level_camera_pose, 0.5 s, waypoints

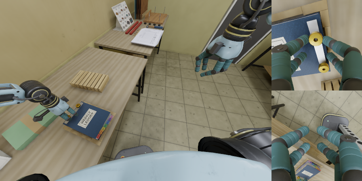R 290 256 288, 0 100 0, 34 0 -94, 12, tips 18 -21 131, 19 8 131, -19 8 131, -19 -21 131. L -372 493 197, 0 100 0, -83 0 56, 21, tips 18 16 131, 19 -20 133, -19 -28 131, -19 28 131. Base. Camera 571, 0 80 59, 100 0 0
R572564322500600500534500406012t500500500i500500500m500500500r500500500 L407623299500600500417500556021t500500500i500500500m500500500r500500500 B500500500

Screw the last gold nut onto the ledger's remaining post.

R572564322500600500534500406014 L409623297500600500469500595006t502500500i500509498
